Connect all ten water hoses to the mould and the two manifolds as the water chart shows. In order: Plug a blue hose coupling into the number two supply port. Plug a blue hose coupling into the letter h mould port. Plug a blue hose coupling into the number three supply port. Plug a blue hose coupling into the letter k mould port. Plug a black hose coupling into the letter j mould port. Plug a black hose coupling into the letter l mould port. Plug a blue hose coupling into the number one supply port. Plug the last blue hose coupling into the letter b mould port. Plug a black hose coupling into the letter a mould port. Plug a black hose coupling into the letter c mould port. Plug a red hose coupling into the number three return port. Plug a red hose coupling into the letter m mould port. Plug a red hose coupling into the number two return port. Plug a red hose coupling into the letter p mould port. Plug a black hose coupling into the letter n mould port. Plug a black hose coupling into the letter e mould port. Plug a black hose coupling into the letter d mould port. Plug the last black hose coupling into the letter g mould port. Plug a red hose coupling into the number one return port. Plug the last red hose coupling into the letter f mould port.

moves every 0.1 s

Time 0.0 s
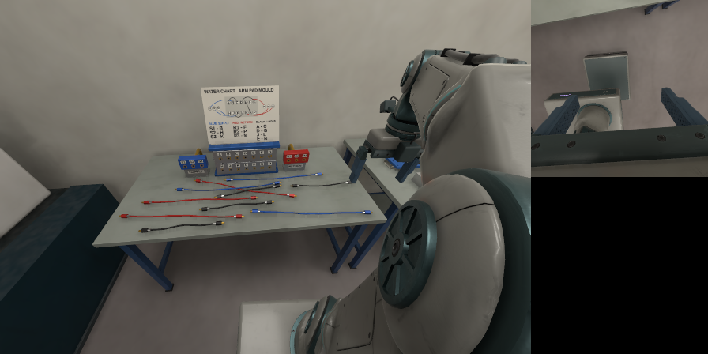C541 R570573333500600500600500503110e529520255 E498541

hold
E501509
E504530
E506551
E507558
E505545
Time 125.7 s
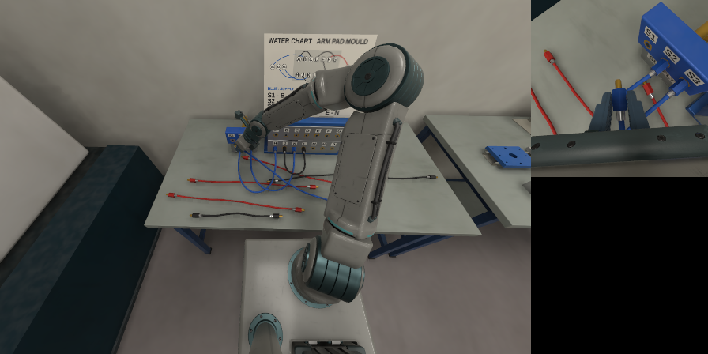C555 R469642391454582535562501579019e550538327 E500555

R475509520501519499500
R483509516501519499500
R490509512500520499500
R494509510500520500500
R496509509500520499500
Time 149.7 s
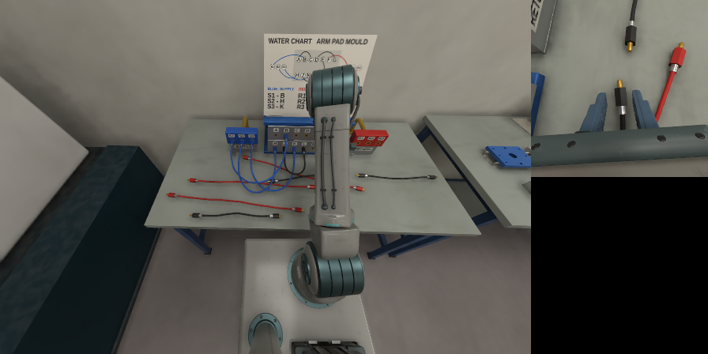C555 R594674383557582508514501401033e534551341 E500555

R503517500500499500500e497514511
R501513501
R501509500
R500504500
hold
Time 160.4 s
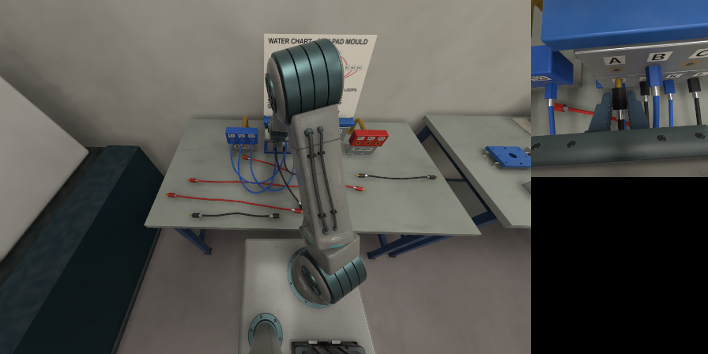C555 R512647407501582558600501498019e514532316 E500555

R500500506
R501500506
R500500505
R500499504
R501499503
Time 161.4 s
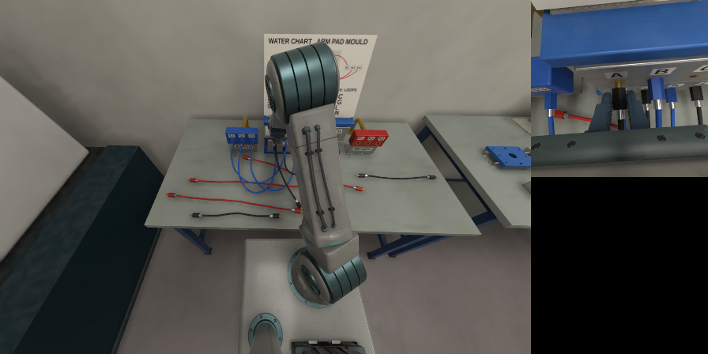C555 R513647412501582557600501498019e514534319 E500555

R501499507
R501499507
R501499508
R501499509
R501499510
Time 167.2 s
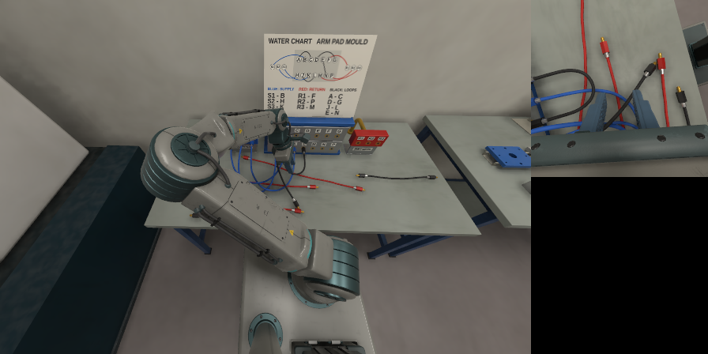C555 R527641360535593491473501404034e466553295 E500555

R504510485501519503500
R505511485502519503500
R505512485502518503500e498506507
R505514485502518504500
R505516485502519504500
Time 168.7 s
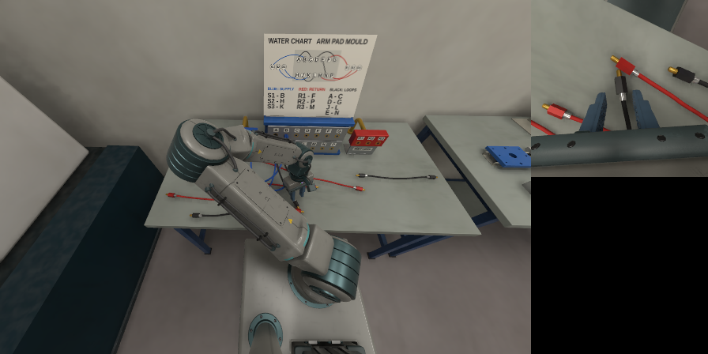C555 R534667341509598485411501455034e468561309 E500555

hold
R499505500501498501503
R499511499501495501500
R500516499501494501495
R500519499501495500500
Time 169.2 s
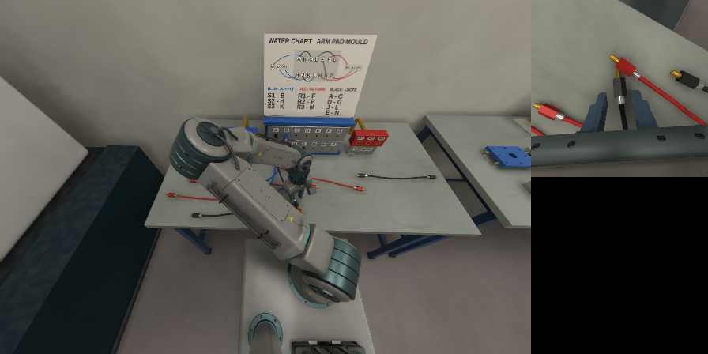C555 R534672341509599486414501449032e469561311 E500555

R500520498501497500500e498512510
R500519497
R502514498
R502510499
R501505499
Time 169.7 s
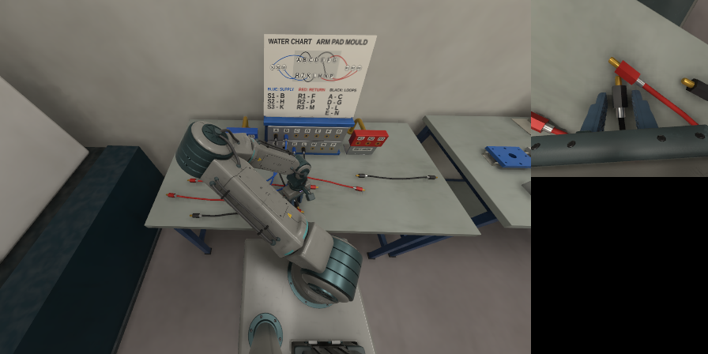C555 R534680340509599487415501448032e468567316 E500555

hold
hold
R500500500500500500468
hold
hold
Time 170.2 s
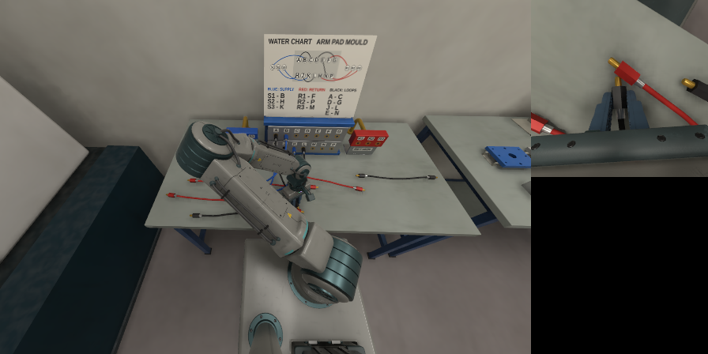C555 R534680340509599487415501448019e468567316 E500555

hold
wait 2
R501490501498499499500
R502479503497497498500
R504467506495494497500e497490485
R507461509493492496500
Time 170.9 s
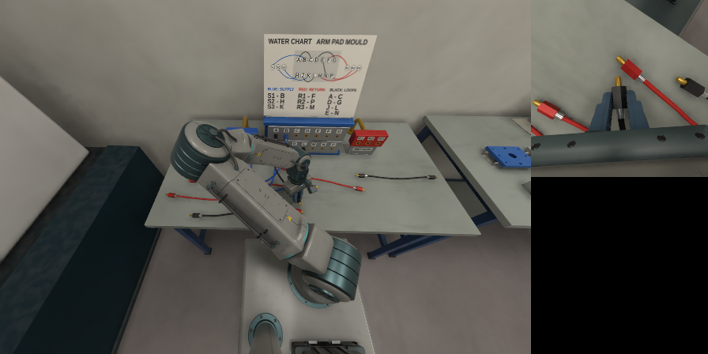C555 R536670342513598483418501443019e468564312 E500555

R510463511493488495500
R513469513494485494500
R513476513494483495500
R512481512495482495500
R512484512496482496500
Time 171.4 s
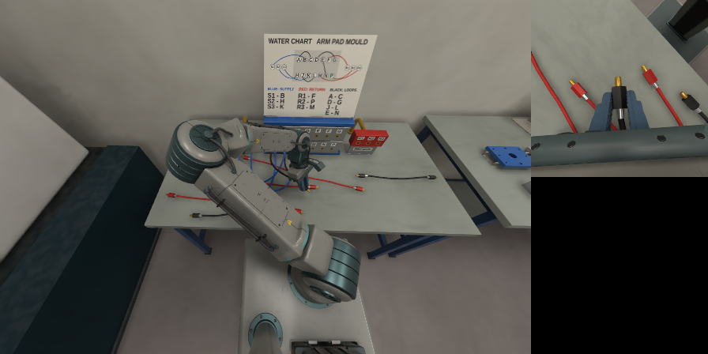C555 R542656348528594479438500421019e467561308 E500555

R512485512497481496500e499498496
R512487514498481496500
R511489514499482496500
R510490513499482496500
R509492512499481496500
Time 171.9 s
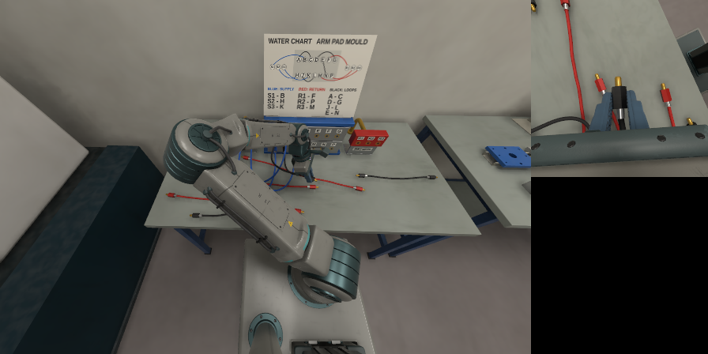C555 R547650355540591487468501405018e468559307 E500555

R507493513499481497500
R506493513499482497500
R505494514500482497500
R503495514500481497500
R502496514500481496500
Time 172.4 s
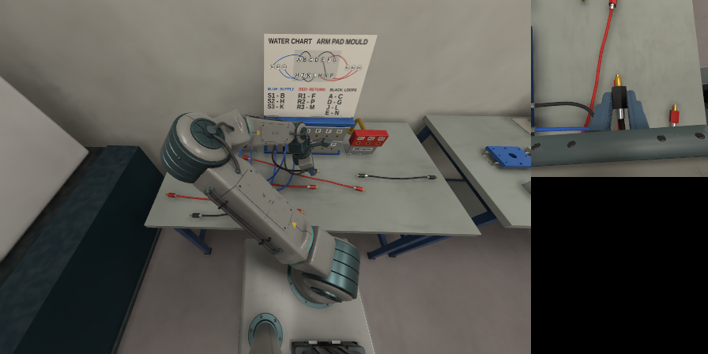C555 R550647361547588499498500400018e470554304 E500555

R501496515500481496500
R499497516501481497500
R499497516501481498500
R500497515501482497500
R500497515501482497500
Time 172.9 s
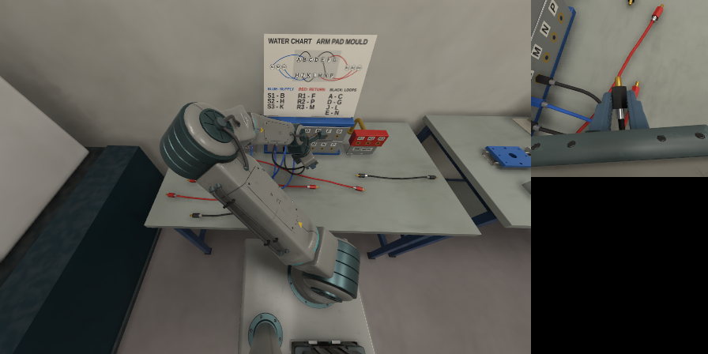C555 R550645370549585518535500406018e474548302 E500555

R499497515502481498500
R499497516502481498500
R500497516501481498500
R498498517501481498500
R497498516501481499500
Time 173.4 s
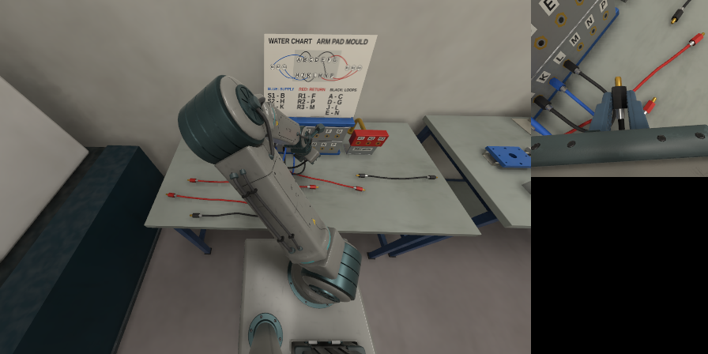C555 R549644378543583536565500424019e485538302 E500555

R497499516501481499500
R496499517501481500500
R496500518501481500500
R496499518501481500500
R495500518500481500500
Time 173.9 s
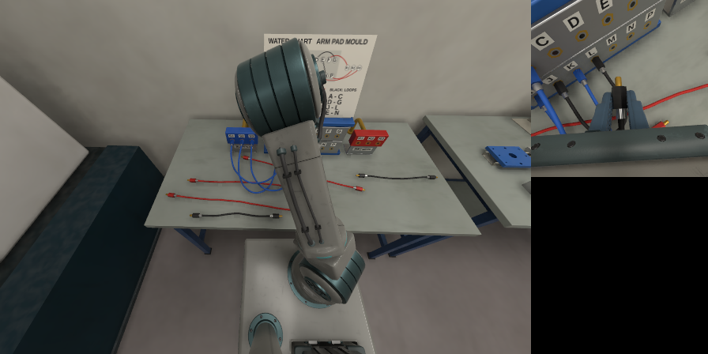C555 R547644387529582550587500450019e504530306 E500555

R492502519500481501500
R490505520500481501500
R488506521500481500500
R485507521500481500500
R485508519500482501500
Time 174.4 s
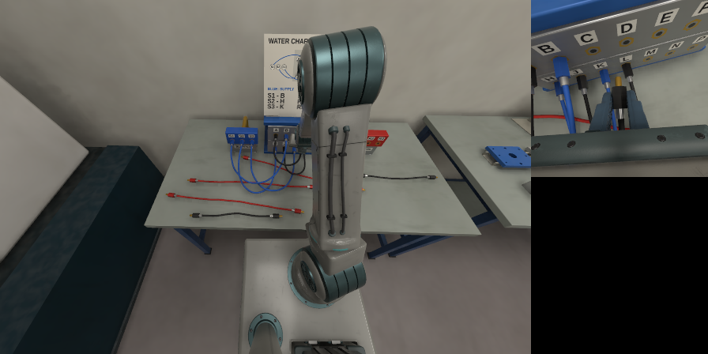C555 R541647398511582556598500482018e524528313 E500555

R487507517500485501500
R490506514500488501500
R492505510500492500500
R496502505501496500500
R498500502
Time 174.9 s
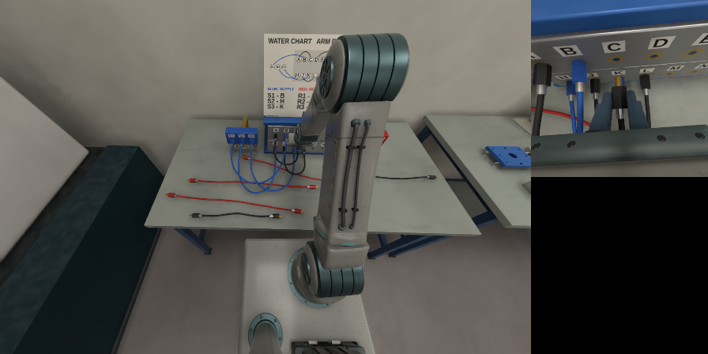C555 R537649403501582558600500498018e534530318 E500555

hold
hold
R500499500
R500498502
R501497504
R501497505499500500500
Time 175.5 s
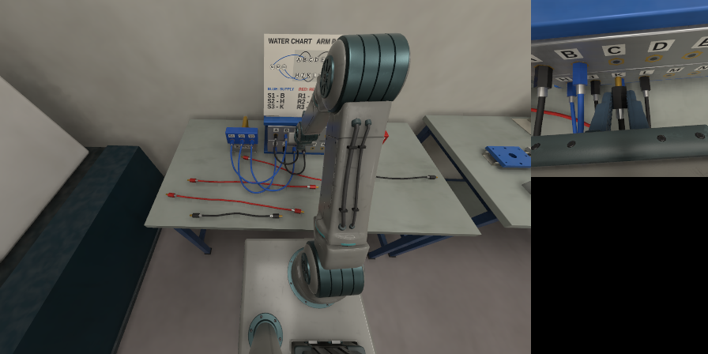C555 R537649404501582558600500497018e535530318 E500555

R500497505
R500498505
R500499505
R500499506
R500500506
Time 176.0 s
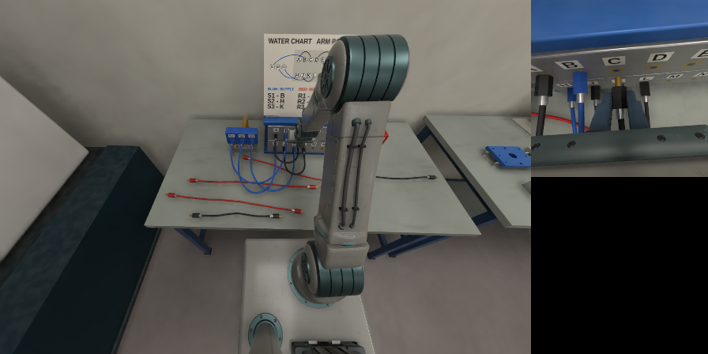C555 R538648407501582557600500498018e535531319 E500555

R500500505
R500500504
R500499504
R500500504
R500500504
